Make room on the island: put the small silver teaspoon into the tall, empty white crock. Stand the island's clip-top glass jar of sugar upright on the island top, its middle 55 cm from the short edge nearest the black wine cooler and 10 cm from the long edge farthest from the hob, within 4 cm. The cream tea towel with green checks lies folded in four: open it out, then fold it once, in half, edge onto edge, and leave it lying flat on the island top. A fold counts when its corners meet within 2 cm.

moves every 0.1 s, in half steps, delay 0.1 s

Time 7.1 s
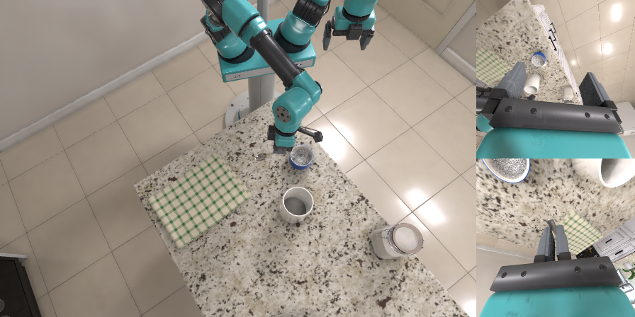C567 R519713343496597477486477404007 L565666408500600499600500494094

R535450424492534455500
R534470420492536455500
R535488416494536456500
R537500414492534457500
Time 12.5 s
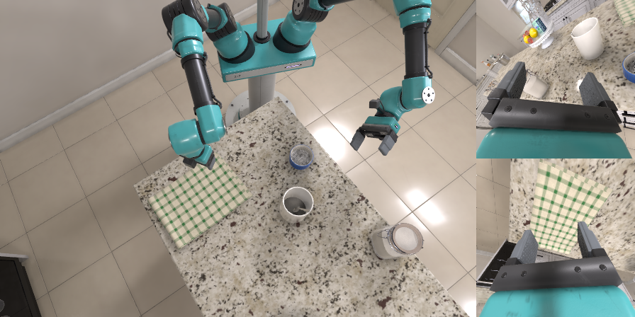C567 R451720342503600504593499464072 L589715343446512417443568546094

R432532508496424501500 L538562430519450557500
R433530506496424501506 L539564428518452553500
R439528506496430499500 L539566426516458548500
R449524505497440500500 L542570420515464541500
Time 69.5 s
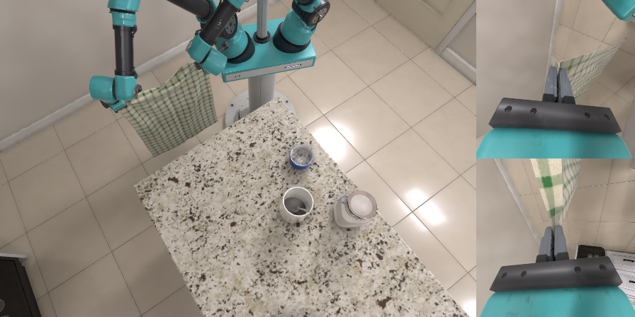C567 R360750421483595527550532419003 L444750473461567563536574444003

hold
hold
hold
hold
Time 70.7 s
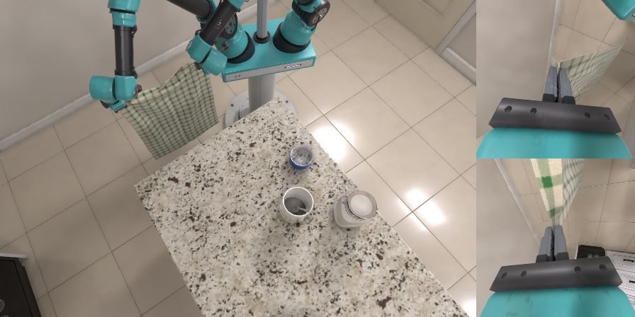C567 R360750421483595527550532419003 L444750473461567563536574444003

hold
hold
hold
hold
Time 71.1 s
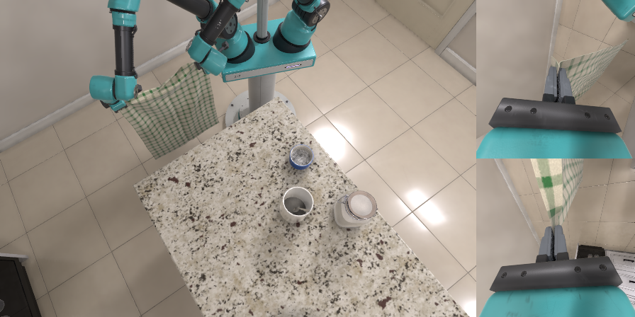C567 R360750421483595527550532419003 L444750473461567563536574444003

hold
hold
hold
hold
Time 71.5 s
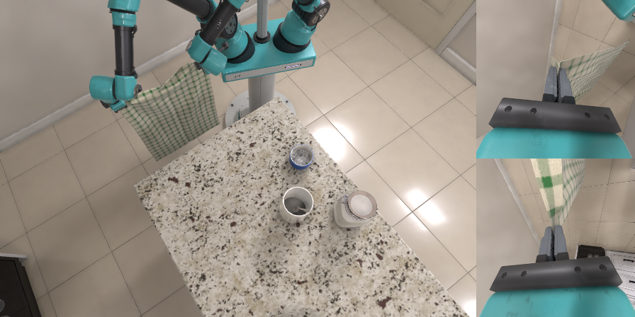C567 R360750421483595527550532419003 L444750473461567563536574444003

hold
hold
hold
hold
hold
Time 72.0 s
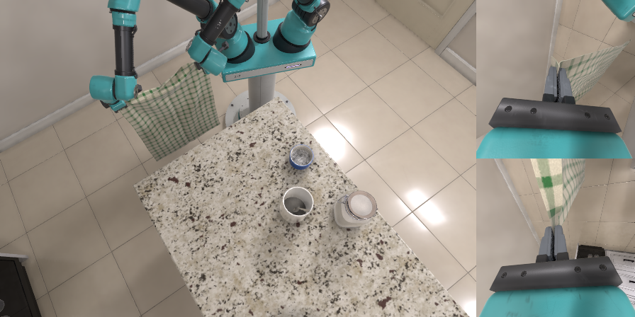C567 R360750421483595527550532419003 L444750473461567563536574444003

hold
hold
hold
hold
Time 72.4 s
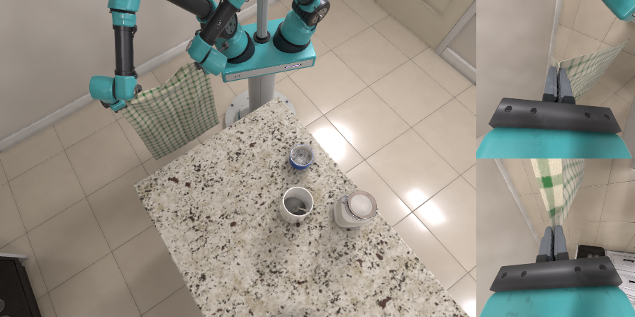C567 R360750421483595527550532419003 L444750473461567563536574444003

R500498500
R501492496499500499500 L503492497499500499500
R506482489496500496500 L506482492496500496500
R512466480492500494500 L513466482490502493500
R517452472489500494500 L517450472486502488500
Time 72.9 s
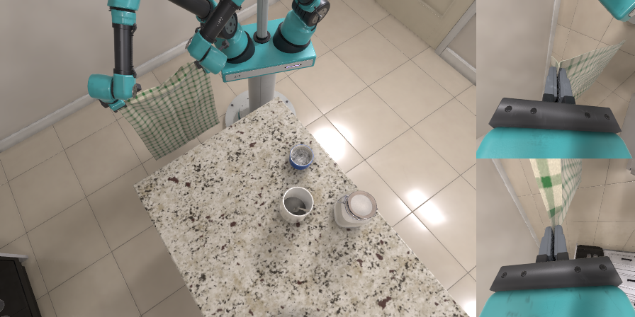C567 R361746418486596524551528418003 L446746471463570561538571441003

R525434462485498493500 L523434464482502484500
R529420455482500490500 L526422455478502483500
R530412451479500487500 L530412451476502481500
R532412450479500487500 L530410448475502480500
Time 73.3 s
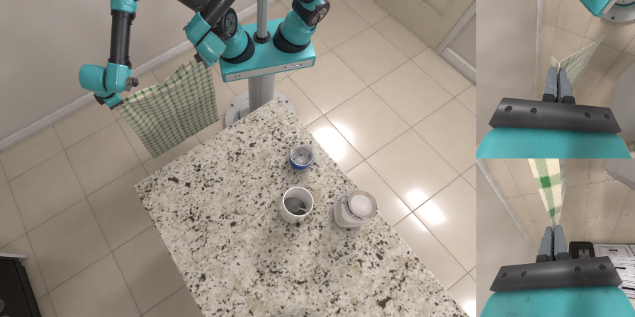C567 R367730409493599511552513416003 L451730462473583550545556431003

R533412448479500487500 L532410450472502480500
R533412445478498488500 L533412448473502481500
R533412445477498491500 L533412445473502484500
R535414444477500491500 L533414442473500484500
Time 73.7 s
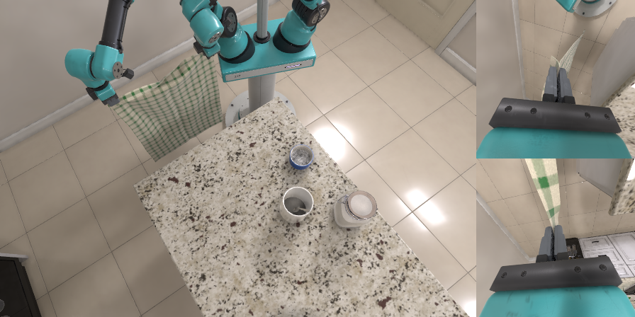C567 R375710398500600494554495416002 L459711451486593532550535421003

R536414443476500493500 L536414443472500485500
R536416440477500494500 L536414440470500487500
R538414441476500495500 L538412438470500487500
R536416440475500494500 L536416440472500488500
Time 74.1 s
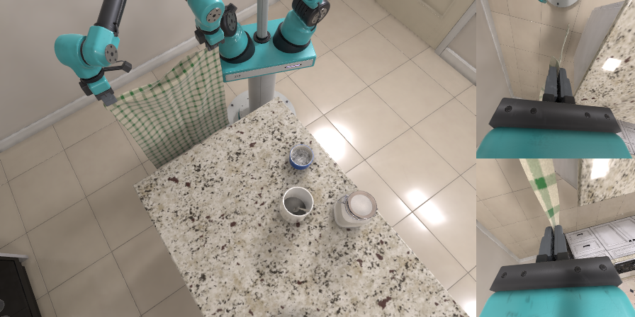C567 R382694386505598480553480418002 L466694439494599514553516417003

R538414438475500494500 L538416438470500490500
R539420437476500495500 L539418437472500488500
R542424434475500494500 L542424434472500488500
R545428429473500493500 L542430428472500488500
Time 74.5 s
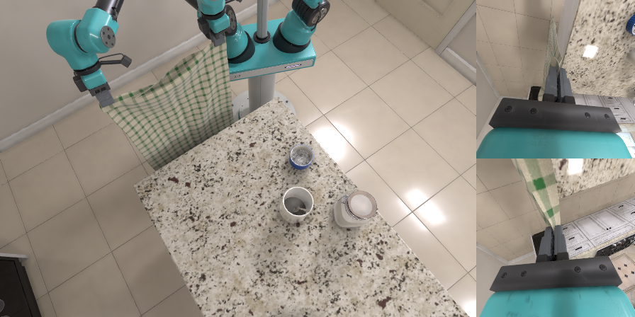C567 R391674371509591460552461424002 L475674424503600491553491416003

R548436423472500494500 L545436423473502490500
R549444419472500494500 L549442419475502488500
R552446416470500493500 L552446416475500488500
R554448414469500494500 L552450413473500490500
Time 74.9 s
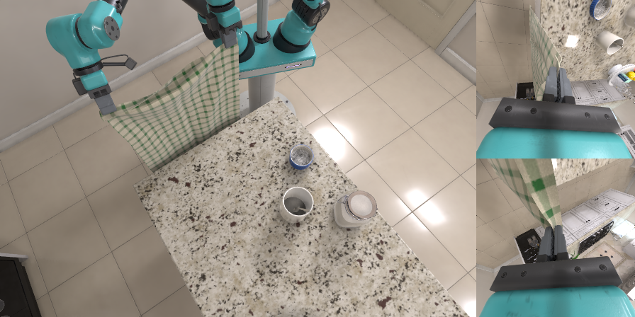C567 R400662356512582444550446432002 L485662409510596475552473419003

R554448414469500494500 L554450412475500491500
R554450414470500493500 L552450413476500490500
R552454416472500494500 L551454417476500490500
R551460420473500495500 L549462419477500491500
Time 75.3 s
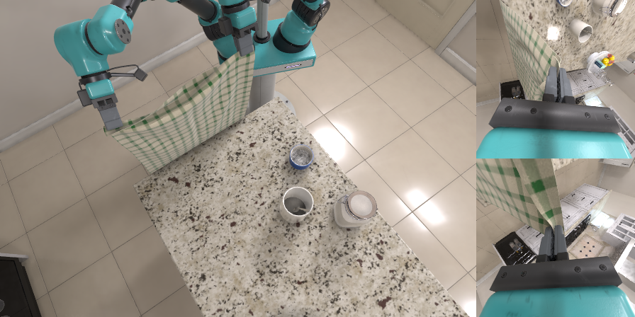C567 R414650336516565426546429447002 L498650389518588457549454426003

R548476423479500495500 L548476423483500494500
R542496431483500497500 L542498431490500496500
R536520440 L538520438496500499500
R532538447 L532538447501500501500
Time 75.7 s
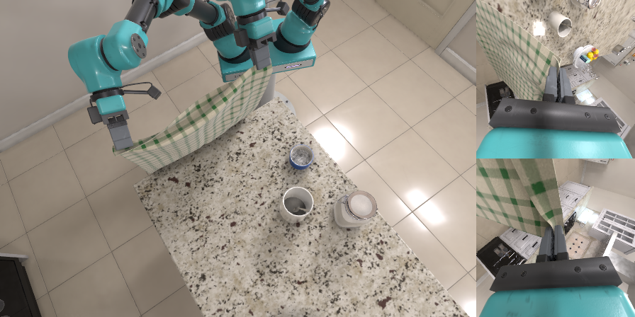C567 R423648321518556419545422456002 L507648373521584450547446430003

R529552452500500500500 L529552452508500503500
R527558457503500500500 L527560457511500503500
R527562457 L525564457510502504500
R527564459504500501500 L526564458511500506500
